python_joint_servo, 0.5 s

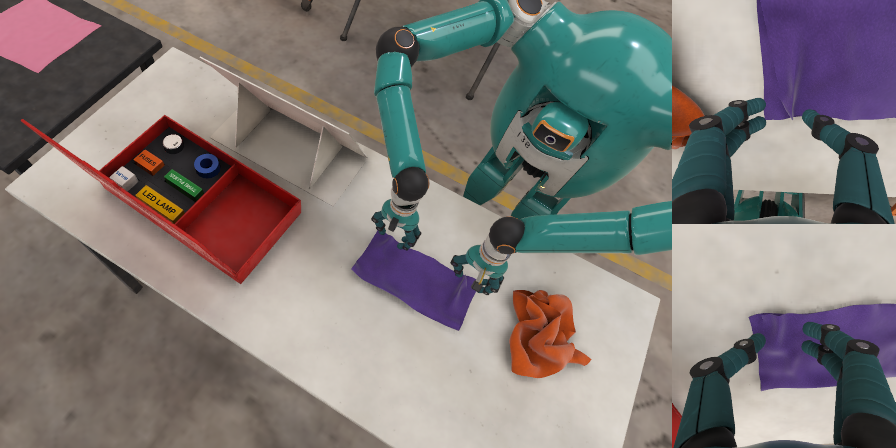R joints 95 45 -91 82 97 -71 -48, 523 -123 50, 0 2 -100, -23 97 2, 40, tips 0 -29 145, 12 28 146, -12 28 146. L joints 115 38 -118 92 -68 53 -12, 473 85 52, -1 2 -100, 24 -97 -2, 40, tips 0 29 145, 12 -28 146, -12 -28 146. Torso joints 476. Base. Camera 1015 85 1041, -37 -29 -88, -70 71 6
right.servo_j([1.657, 0.780, -1.596, 1.433, 1.684, -1.235, -0.833])
right.gripper.move(0.040)
right.move_thumb(0.000, -0.029, 0.145)
right.move_index(0.012, 0.028, 0.146)
right.move_middle(-0.012, 0.028, 0.146)
left.servo_j([1.999, 0.663, -2.062, 1.609, -1.187, 0.922, -0.215])
left.gripper.move(0.040)
left.move_thumb(0.000, 0.029, 0.145)
left.move_index(0.012, -0.028, 0.146)
left.move_middle(-0.012, -0.028, 0.146)
torso.move(0.476)
base.move(0.000, 0.000, 0.000)

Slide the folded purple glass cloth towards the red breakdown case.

right.servo_j([1.766, 0.803, -1.570, 1.704, 1.667, -1.265, -0.559])
right.gripper.move(0.041)
right.move_thumb(0.000, -0.030, 0.145)
left.servo_j([2.001, 0.565, -1.914, 1.240, -0.984, 1.218, -0.465])
left.move_index(0.012, -0.028, 0.147)
